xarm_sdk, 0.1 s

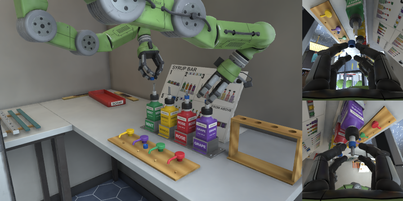R 558 -110 1005, -41 47 -78, -76 -65 0, 28, tips 18 -22 147, 18 22 147, -18 23 147, -18 -22 147. L 515 153 1055, -10 -55 -83, 98 -18 -1, 15, tips 19 13 147, 18 -18 146, -18 -10 146, -18 11 146. Base. Camera -41 -700 1220, 51 82 -27, 84 -54 -3
right.set_servo_cartesian([557.5, -109.9, 1005.3, 179.8, 38.7, -49.3])
right.set_gripper_position(192)
right.move_thumb(18.1, -22.3, 146.7)
right.move_index(18.4, 22.2, 146.5)
right.move_middle(-18.4, 22.6, 146.8)
right.move_ring(-18.4, -22.3, 146.5)
left.set_servo_cartesian([515.2, 153.3, 1054.6, -179.6, 34.1, 80.0])
left.set_gripper_position(102)
left.move_thumb(18.7, 13.0, 146.6)
left.move_index(18.4, -18.2, 146.4)
left.move_middle(-18.4, -9.9, 146.1)
left.move_ring(-18.4, 10.8, 145.6)
base.move(0.0, 0.0, 0.0)

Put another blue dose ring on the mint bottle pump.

right.set_servo_cartesian([557.6, -109.8, 1005.3, 179.8, 38.7, -49.3])
right.set_gripper_position(194)
right.move_thumb(18.1, -22.3, 147.0)
right.move_index(18.4, 22.4, 146.9)
right.move_middle(-18.4, 21.9, 146.9)
right.move_ring(-18.4, -22.1, 146.5)
left.set_servo_cartesian([523.7, 156.9, 1049.0, -180.3, 33.9, 79.9])
left.set_gripper_position(3)
left.move_thumb(18.7, 11.5, 146.6)
left.move_index(18.4, -15.6, 145.5)
left.move_middle(-18.4, -9.6, 145.9)
left.move_ring(-18.4, 10.9, 145.6)
base.move(0.2, 0.1, 0.0)
